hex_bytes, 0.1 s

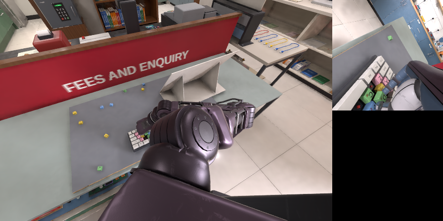R -106 561 266, -12 97 23, -89 0 -45, 7, tips 13 24 104, 13 50 106, 6 37 54, -8 35 49, -18 34 44. Base. Head -72 54. Camera 624, 0 81 58, 100 0 0

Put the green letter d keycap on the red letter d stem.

7F97DA7DE8547FA807C7B8007EA8007FF8277FD80080081480180481E7FD800813800800800800800
